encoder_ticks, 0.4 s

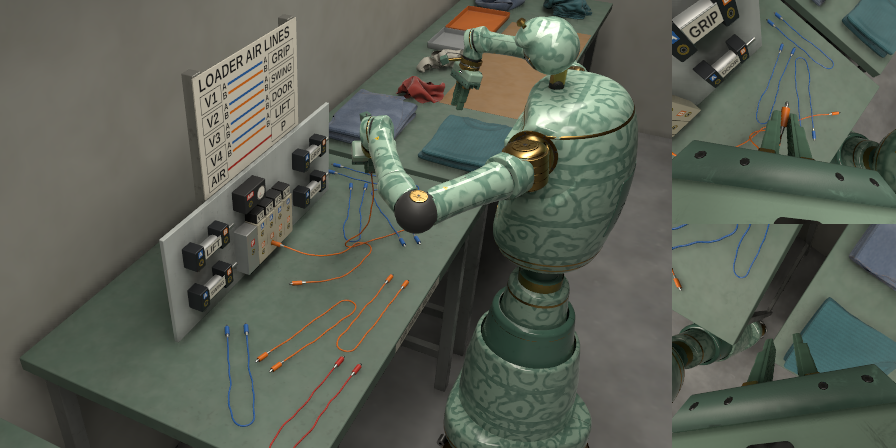R joints 67 77 -49 123 128 -112 35, 400 -336 225, 15 15 -98, 71 -71 0, 26. L joints 87 64 -74 119 116 -75 14, 464 188 244, 27 -51 -82, -88 -48 1, 11. Torso joints 358. Base. Camera -201 1751 1234, 36 -74 -57, -89 -45 1
2806,2923,1490,3448,3504,776,2450,26,3037,2776,1206,3405,3368,1194,2207,11,358,0,0,2048

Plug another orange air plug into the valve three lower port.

2806,2922,1489,3448,3504,775,2451,26,3001,2870,1187,3377,3164,1245,2458,7,358,0,0,2048
